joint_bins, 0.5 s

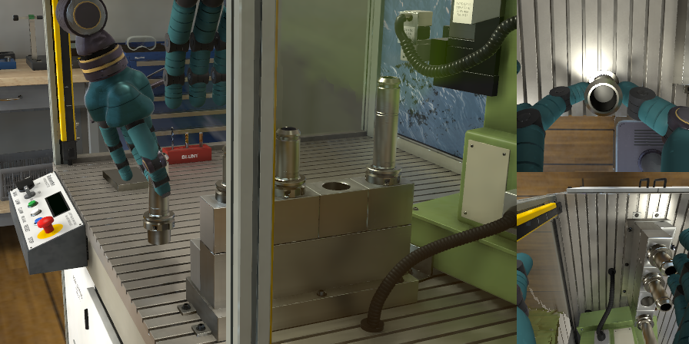R joints -25 29 -12 107 -18 51 -64, 618 -83 411, 0 0 -100, 0 100 0, 202, tips 0 -119 232, 37 116 235, 0 116 235, -37 116 235. L joints 2 38 -22 124 -16 -7 86, 640 363 176, 37 0 -93, 0 -100 0, 33, tips 0 33 231, 37 -124 232, 0 -28 233, -37 -124 232. Torso joints 306. Camera 277 -988 602, 38 88 -28, 92 -39 1

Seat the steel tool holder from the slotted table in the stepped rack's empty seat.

128 128 128 128 128 128 128 255 128 128 128 128 128 128 128 128 128 128 128 128 98 106 116 126 139 159 130 23 128 128 128 128 128 128 128 128 128 128 128 128 128
